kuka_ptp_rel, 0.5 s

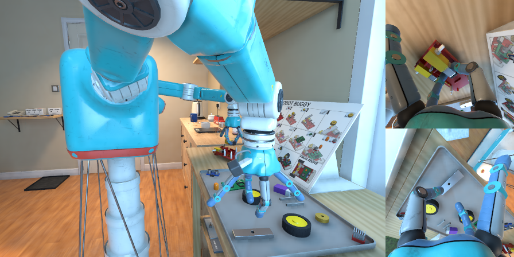R joints 26 104 -45 132 88 -65 -36, 288 -430 883, 0 1 -100, 21 98 1, 35, tips 0 -24 123, 92 0 112, 0 24 123, -96 0 109. L joints 79 29 -73 79 -98 87 76, 504 88 878, 0 2 -100, 98 21 1, 11, tips 0 12 123, 95 0 109, 0 -12 123, -97 0 108. Torso joints 431. Base. Camera 63 -761 1111, 27 95 -17, 96 -27 -1

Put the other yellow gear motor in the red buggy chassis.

R: PTP_REL {A1 -0.29, A2 0.34, A3 -0.20, A4 0.09, A5 -0.52, A6 -0.08, A7 -0.07}
L: PTP_REL {A1 -0.39, A2 -0.30, A3 -0.26, A4 -0.48, A5 -0.35, A6 -0.47, A7 -0.23}
L: GRIP(0.0)
